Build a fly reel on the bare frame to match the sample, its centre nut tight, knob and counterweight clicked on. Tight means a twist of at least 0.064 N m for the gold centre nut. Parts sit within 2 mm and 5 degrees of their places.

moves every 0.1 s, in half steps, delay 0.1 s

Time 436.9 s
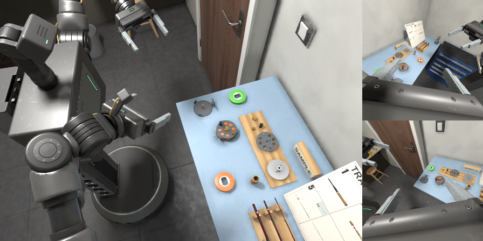C560 R467641341546558567582501443110e446622238 L464642404555541427422496438110e389602505

hold
R500496500 L500496500
R500488500e500488500 L500488500e500488500
R500476500e500476500 L500476500e500476500
R500466500e500464500 L500466500e502464501
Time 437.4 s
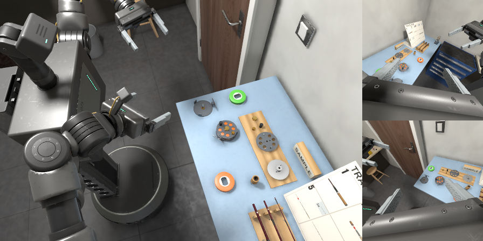C560 R467639341546558567582501443110e446621238 L464640404555541427422496438110e389601505

R498456499e500458500 L500456500e500458500
R498446499e499452502 L500446500e496454499
R500446500e499452502 L500446500e496454499
R499454502e500456500 L497454500e498456499
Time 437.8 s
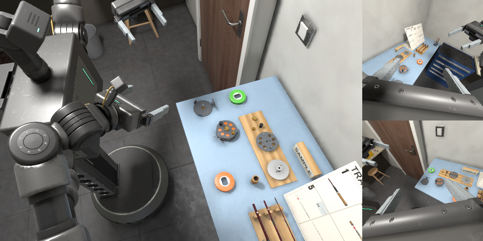C560 R467629341546558567582501443110e446613238 L464630404555541427422496438110e389593505

R499458502e500456500 L500458500e500456500
R500458500e500456500 L500458500e500458500
R500456500e500458500 L500456500e500458500
R500458500e500458500 L500458500e500458500
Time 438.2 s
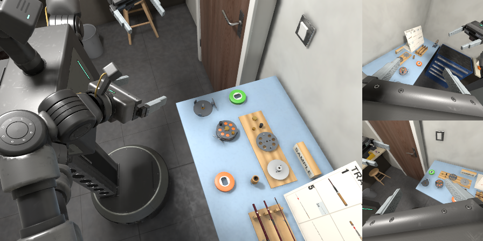C560 R467620341546558567582501443110e446604239 L464621404555541427422496438110e388583505

R500458500e500458500 L500458500e500458500
R500460500e500460500 L500460500e502458501
R500460500e500460500 L500460500e502458501
R500458500e500458500 L500458500e500458500
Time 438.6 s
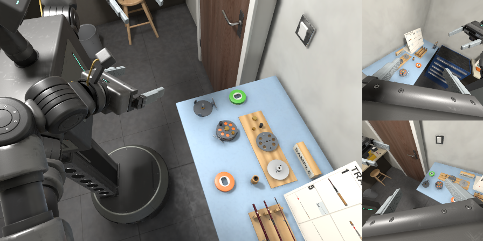C560 R467612341546558567582501443110e446595239 L464613404555541427422496438110e388575505

R500458500e500458500 L500458500e500458500
R500458500e500458500 L498458499e500458500
R500458500e500458500 L498458499e500458500
R500460500e500458500 L500460500e500458500
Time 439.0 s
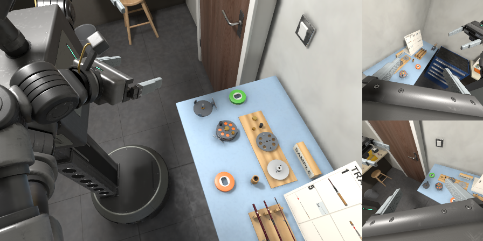C560 R467603341546558567582501443110e446586239 L464604404555541427422496438110e388566505

R500460500e500458500 L500460500e500458500
R500464500e501460498 L500464500e502460501
R500472500e501466498 L500472500e506464502
R500484500e501480498 L500484500e504478501
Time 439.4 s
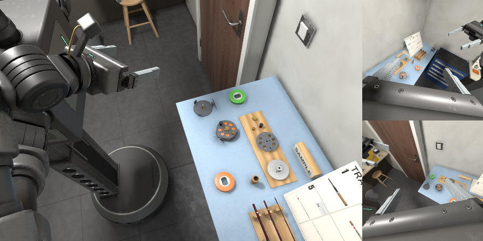C560 R467595341546558567582501443110e446578238 L464596404555541427422496438110e389557505

Le502492501
hold
hold
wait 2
B500500497
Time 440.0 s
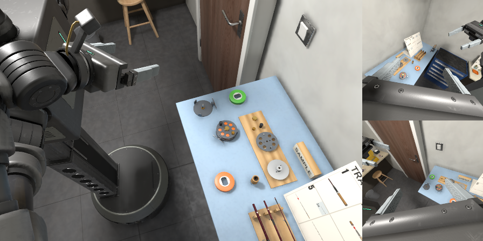C560 R467594341546558567582501443110e446575238 L464595404555541427422496438110e389554505

B502500488
B504500474
B505500460
R502502494e489496495 B506500449
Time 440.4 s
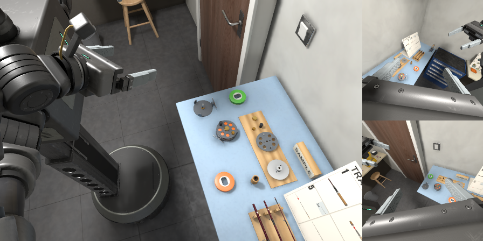C560 R466594337550558564579501439110e443575236 L466595400552541425419496442110e395554505

Re485494494 L502500494 B508500439
B510499430
B510499424
B511499421
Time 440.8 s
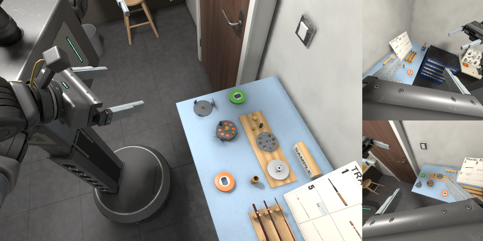C560 R462594319560558554566501425110e420574225 L474595381537541417410496458110e421554499

B511499422
B510499425
R498498499 B509499429
B509499436
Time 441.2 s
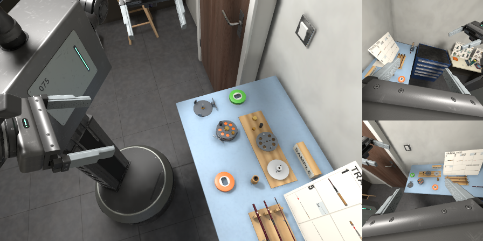C560 R454594300571558540548501412110e391574217 L479595358518541410402495479110e453554484

B508500444
R500500503 B506500456
B504500468
B502500482
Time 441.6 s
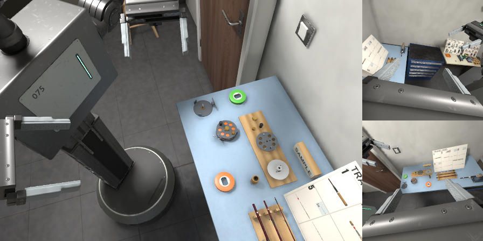C560 R445594288576558528534501406110e369574216 L479595341504541409400496494110e474554469

Re508504499
R499498504 L500498507
hold
L502500501
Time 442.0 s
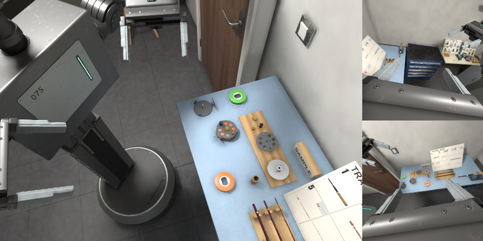C560 R444594287577558527532501405110e366575216 L478595340502541409400496496110e478554466

hold
R501500498
hold
hold
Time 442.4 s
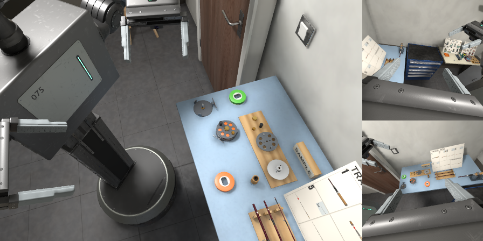C560 R444594287577558527532501405110e366575216 L479595340502541409400496496110e478555466

hold
L518522498502496501460e497488488
L537546493506492502460e494474471
L555568488508488503460e509474457
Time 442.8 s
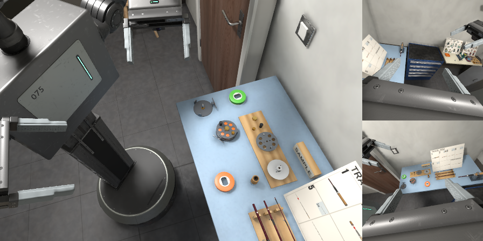C560 R444594287577558527532501405110e366575216 L481598340504542409400495494101e478554465

L565582488508484503460e539500457
L569590490508482503473e571534463
L572594493510482503500e587560469
L575592492510482503500e588572470
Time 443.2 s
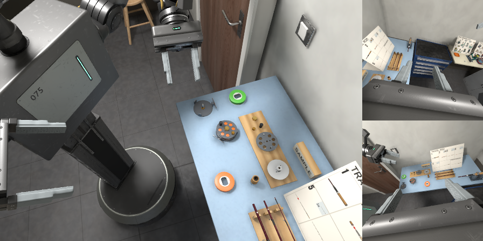C560 R444594287577558527532501405110e366575216 L493615337512547413402494483053e485554457

L573592491508482503500e583580471
L569590490508482503500e574582472
L567588489510482503500e567584472
L570590489510482503500e560588475
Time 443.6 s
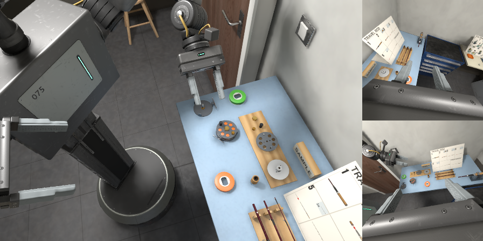C560 R444594287577558527532501405110e366575216 L509634336522553418405493470053e502570451

L570590492508484503500e550588475
L572592493508482503500e541574470
L570590492509482504500
L569588490510482503500
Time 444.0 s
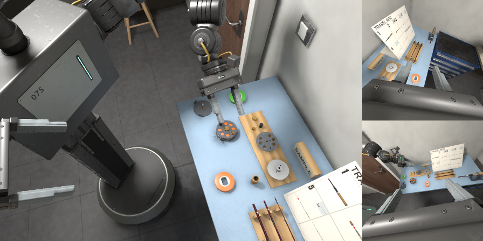C560 R444594287577558527532501405110e366575216 L523653334530559425409493458053e513587445

L569588490509482501500
L567590489509484501500e525560459
L569590490508484503500e522560459
L570590492509482504500e520554452
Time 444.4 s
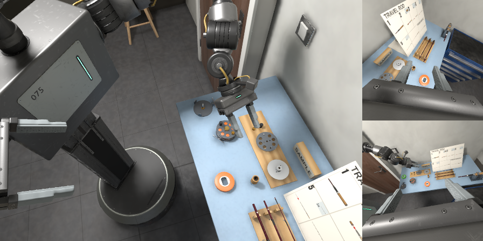C560 R444594287577558527532501405110e366575216 L538672331537565433415494447053e519598437

L570588492509482504500e515546452
L569590490509482501500e514546443
L566588491509484501500
L563582491508484503500
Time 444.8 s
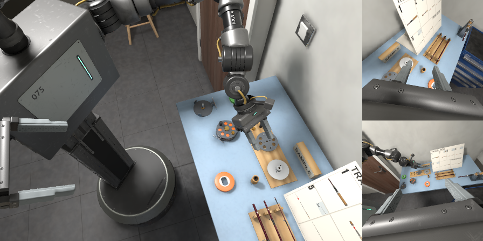C560 R444594287577558527532501405110e366575216 L552691330543570443422496437053e523608426

L560580492508484503500
L555578493506486502500
L552576493506488502500
L547574492506488502500
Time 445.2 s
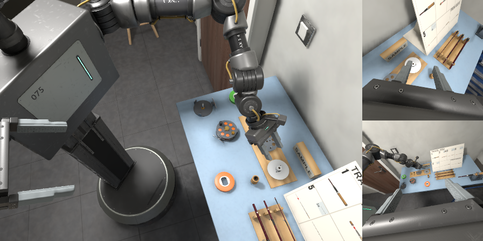C560 R444594287577558527532501405110e366575216 L564708329547574451430498429053e524619416

L543572492504488501500
L535570493504490501500e490548449
L528566496503494500500e490544453
L520558497503496500500e489544465
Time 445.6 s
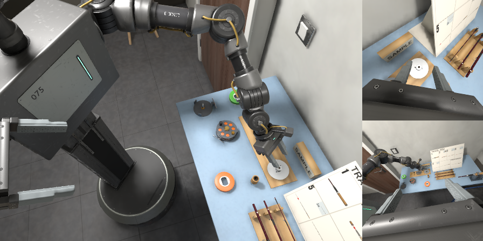C560 R444594287577558527532501405110e366575216 L573724327549576458435499424053e523630405

L511550498e489540475
L504526498
hold
hold
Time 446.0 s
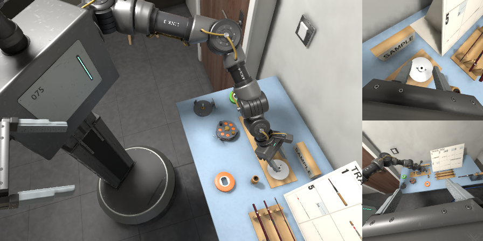C560 R444594287577558527532501405110e366575216 L575733327550577459436500423053e520638400

L500498500
L501502498
L506522492e491528491
L508542489e483550485
L506554492
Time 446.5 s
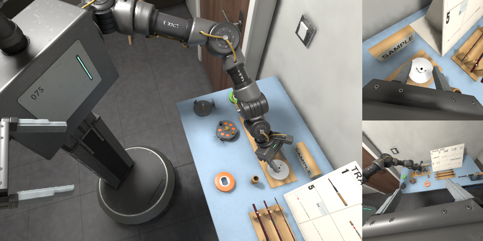C560 R444594287577558527532501405110e366575216 L575735326550577459436500423053e520640399

L504546498
L498530499
L500510500
hold
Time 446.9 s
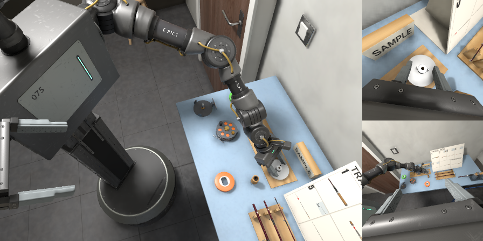C560 R444594287577558527532501405110e366575216 L576743325550577459436500423053e516649395

hold
L500500500500500500460
L500500500500500500460
L500498500500500500460
L498498499500500500460
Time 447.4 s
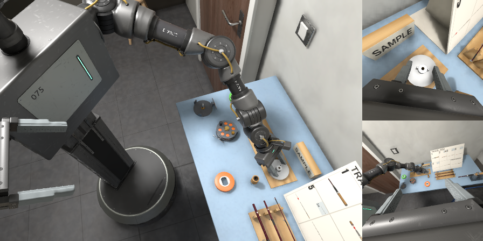C560 R444594287577558527532501405110e366575216 L576744325550577459436500423052e516649395

L500498500500500500463
hold
L499496502
L495474506
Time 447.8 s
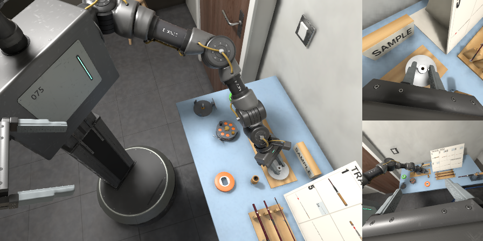C560 R444594287577558527532501405110e366575216 L576743325550577459436500423031e516649395

L488450513500502500500
L471442533500508500500
L451452554500514500500
L437466570499516502500
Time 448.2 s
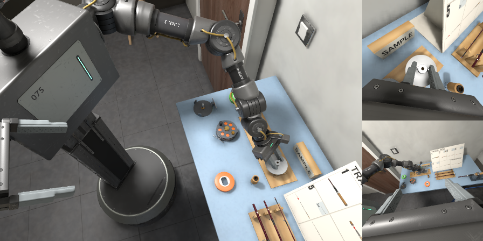C560 R444594287577558527532501405110e366575216 L572734330548576458433501425031e520642403

L429476577499518502500
L427486580500518500500e496486615
L426492582500520500500e489490611
L423496583499520502500e480500609
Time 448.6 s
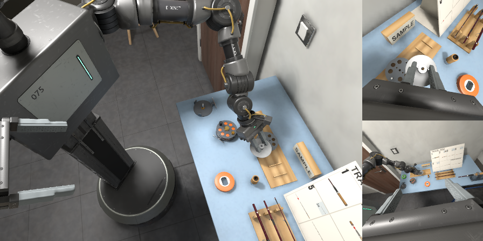C560 R444594287577558527533501405110e366575216 L557729346543576452425501434031e522635425

L422498584499520502500e471506612
L421498586500520500500
L422498587500520500500
L422500584499520502500
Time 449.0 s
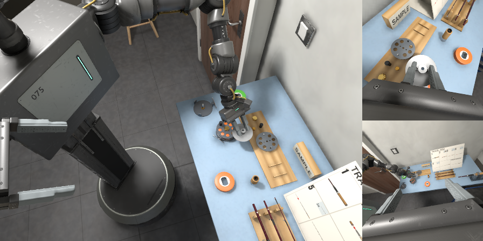C560 R444594287577558527533501405110e366575216 L541729363536576446416501445031e516635447

L422500584499518502500e447504597
L424500581500518500500
L429500577500518500500
L433500572500518500500
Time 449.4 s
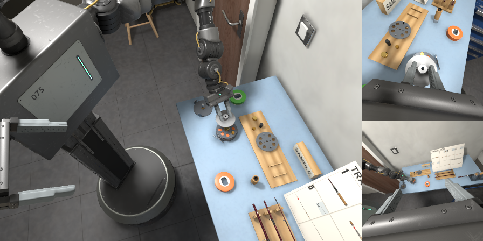C560 R444594287577558527533501405110e366575216 L525728380528576442410500456031e506634467

L434504571500516500500
L439504567500514500500
L443508565499514502500
L447512556499514502500
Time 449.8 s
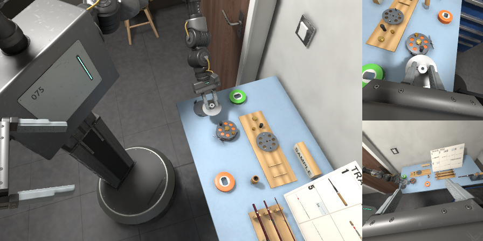C560 R444594287577558527532501405110e366575216 L512729394522576439406501467031e495632481

L455518549500512500500
L471528531
L485536517500504500500
L494526505
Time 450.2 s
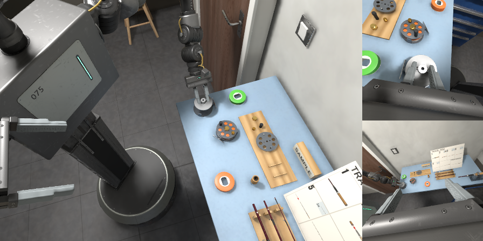C560 R444594287577558527532501405110e366575216 L504734403518576438404500473031e489631486

hold
L500500500
hold
hold
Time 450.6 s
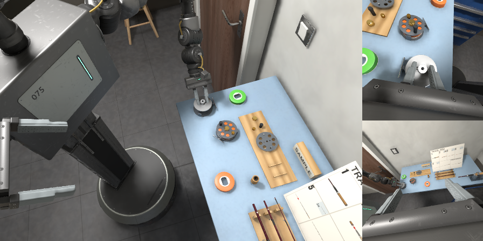C560 R444594287577558527532501405110e366575216 L504736403517576438403500474031e490633485

L501500498500498500500
hold
L501506498
L500510500
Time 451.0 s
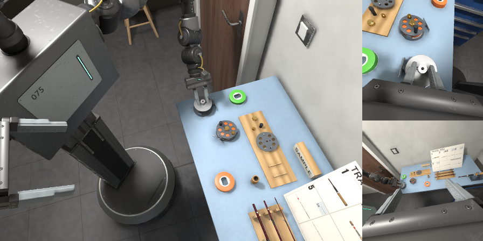C560 R444594287577558527532501405110e366575216 L504736403517576438404500473031e490633485

L499512502
L499510502
L500510500
L500512500
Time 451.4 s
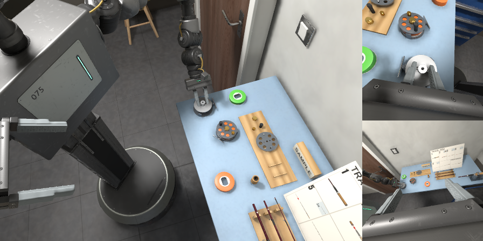C560 R444594287577558527532501405110e366575216 L504739403517576438404500473031e491634484

L500512500
L500512500
L500512500
L500512500
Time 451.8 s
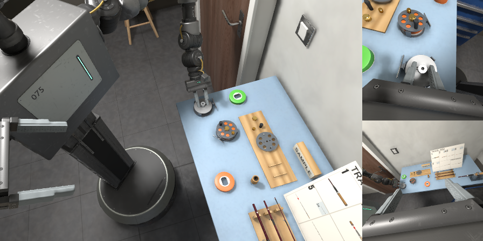C560 R444594287577558527532501405110e366575216 L504741403517576438404500473031e492636483

L500510500
L500510500
L500512500
L500512500
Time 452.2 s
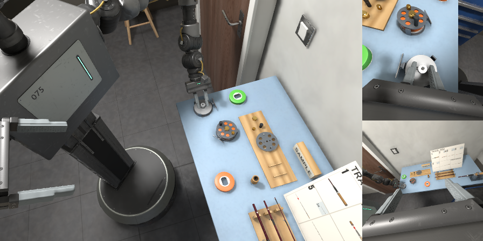C560 R444594287577558527532501405110e366575216 L504744403517576438404500473031e493638481

L500510500
hold
hold
L500500500
hold
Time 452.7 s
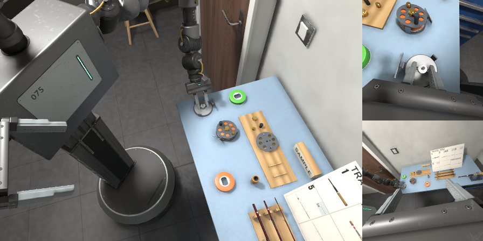C560 R444594287577558527532501405110e366575216 L504745403517576438404500473031e493639480

hold
hold
L500500500500500500527
hold
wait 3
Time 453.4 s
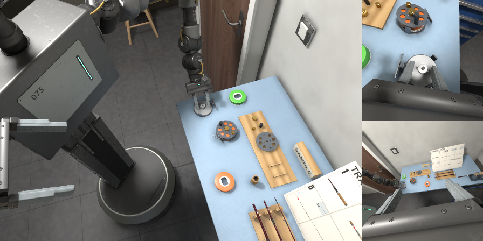C560 R444594287577558527532501405110e366575216 L504745403517576438404500473049e493639480

hold
L500494500
L500474500
L501450496e477474528
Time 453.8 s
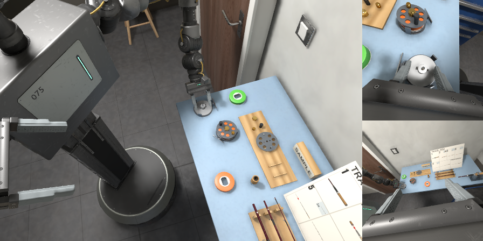C560 R444594287577558527532501405110e366575216 L504744403517576438404500473058e493639481

L504436478
L506436457500502500500
L513450431500504500500
L517468411500506500500
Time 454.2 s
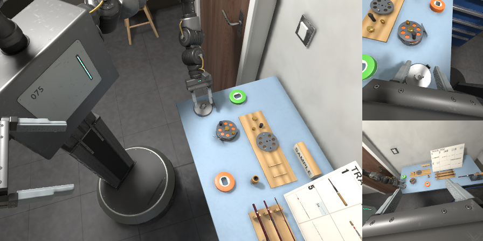C560 R444594287577558527532501405110e366575216 L505732397517576438404500474058e490633485

L521484399500506500500
L519492398500506500500
L518496397e560522417
L518498397500504500500
